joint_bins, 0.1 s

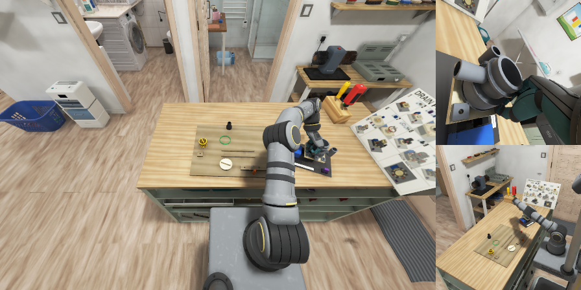R joints 1 64 -51 61 11 95 112, 418 -272 83, -11 8 -99, -91 -40 7, 1, tips 14 29 105, 14 49 105, 6 37 59. Torso joints 592. Base. Head 0 53. Camera 14 158 676, 60 0 -80, 0 -100 0

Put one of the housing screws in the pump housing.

128 128 128 128 128 128 128 13 128 128 128 128 128 128 128 128 128 128 128 128 128 128 128
